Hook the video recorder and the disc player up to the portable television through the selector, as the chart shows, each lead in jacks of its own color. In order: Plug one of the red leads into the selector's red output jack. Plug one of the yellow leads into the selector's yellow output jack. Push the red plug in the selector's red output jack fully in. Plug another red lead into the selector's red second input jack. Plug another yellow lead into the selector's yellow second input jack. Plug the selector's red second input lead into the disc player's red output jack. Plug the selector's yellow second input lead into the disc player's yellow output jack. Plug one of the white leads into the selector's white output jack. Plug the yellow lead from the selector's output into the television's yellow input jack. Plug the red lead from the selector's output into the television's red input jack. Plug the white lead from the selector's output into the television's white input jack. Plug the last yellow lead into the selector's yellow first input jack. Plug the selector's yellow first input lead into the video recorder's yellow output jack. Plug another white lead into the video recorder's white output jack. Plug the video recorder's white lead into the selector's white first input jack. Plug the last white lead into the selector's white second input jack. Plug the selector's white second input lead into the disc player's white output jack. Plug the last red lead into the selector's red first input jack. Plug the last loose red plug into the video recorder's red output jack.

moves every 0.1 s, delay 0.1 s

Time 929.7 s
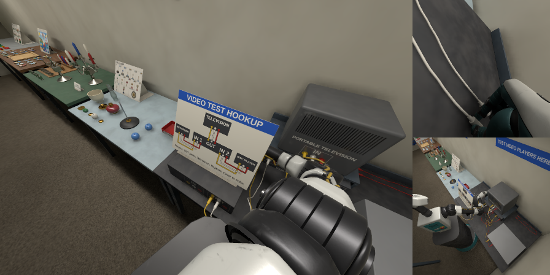C546 R570664406531594516466495594001t514533624i517554626m507544569r490541562l479540556e587600300 E462545

Ri501487495m500500497r500500497l500500498
hold
Rm500500497r500501497l500500498
hold
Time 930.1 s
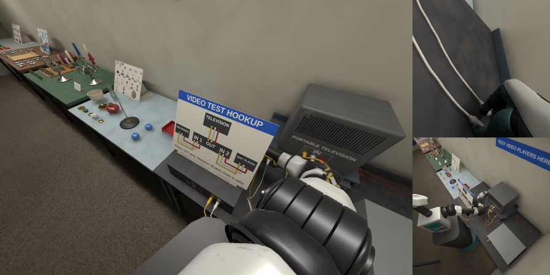C546 R570664406531594516466495594000t513534624i516554626m507544565r490541558l479540553e587600300 E462545

Rm500501497l500501498
hold
R500498499r499501499
R500497498
R500496498t503511497i502489496r499501499l500501500
R499494499t502507498i501493497
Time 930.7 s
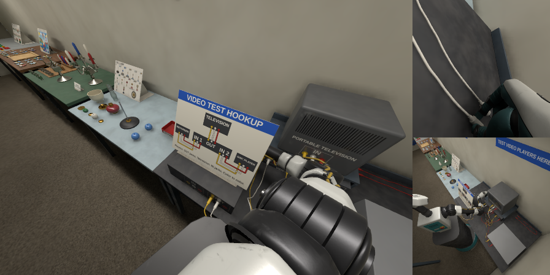C546 R570664406531594516466495594001t514534624i516554626m507545563r490542556l479541551e587600300 E462545

R498493500t502506499i501494498m500500501r500500501l500500501
R498493500m500500502
R499494499r500500502l501499502
Rm500500502
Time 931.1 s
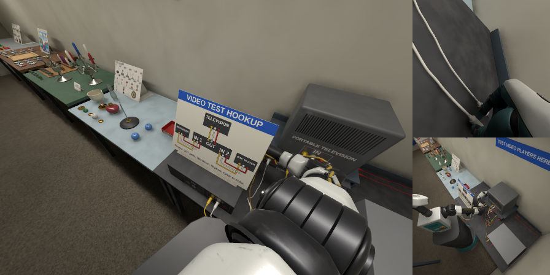C546 R570662406531594516466495594002t514533624i516555626m507545564r490542557l478541552e588598300 E462545

hold
hold
R499497500500498500500
R498496501500495500500
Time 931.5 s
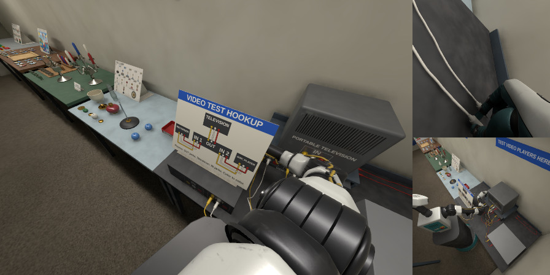C546 R570662406531594516466495594002t514533625i516555626m507545566r490542558l479541553e589598301 E462545

R496496502500492499500
R495496503500490499500
R495496504500489499500
R495496504500488499500
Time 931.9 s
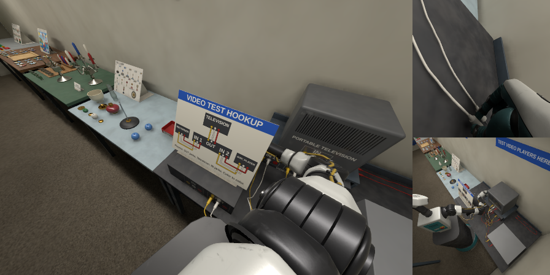C546 R568661407530593520455496589002t514533625i516555626m507545566r490542558l479541553e589596301 E462545

R495497503500488499500
R495497503500487500500
R495497503500487500500
R494497504500488499500
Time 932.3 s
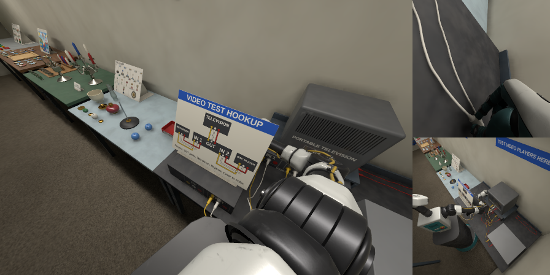C546 R566661409526593525439496579002t514533625i516555626m507545566r490542558l479541553e589594303 E462545

R494498503500488499500
R494499502500488499500
R494498502500487499500
R494498502500487499500t500507498
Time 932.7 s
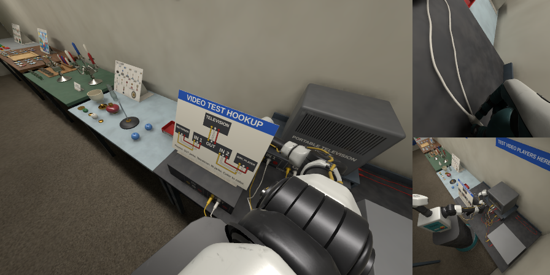C546 R564661411524593529428497569002t514533625i516555626m507545566r490542558l479541553e588594305 E462545

R494497502500488500500
R494498502500488499500
R494498503500488499500
R493499502500487499500
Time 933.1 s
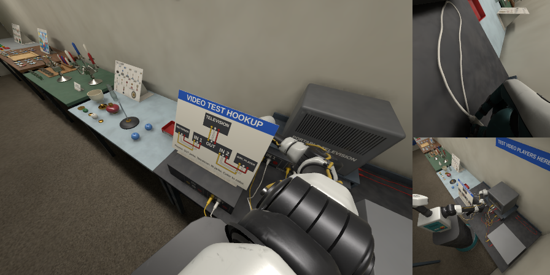C546 R562661413520593533417498556002t514533624i516555626m507545566r490542558l479541553e586593308 E462545

R493499502500487500500
R494500502500488499500
R495502502500489499500
R496504501500491500500
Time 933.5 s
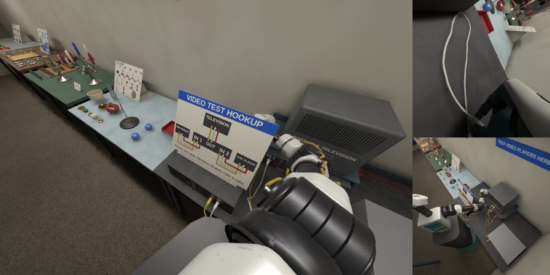C546 R560661414515592535409499541002t514533624i516555626m507545566r490542558l479541553e582594311 E462545

R496504500500493500500
R497502499500496500500
hold
hold
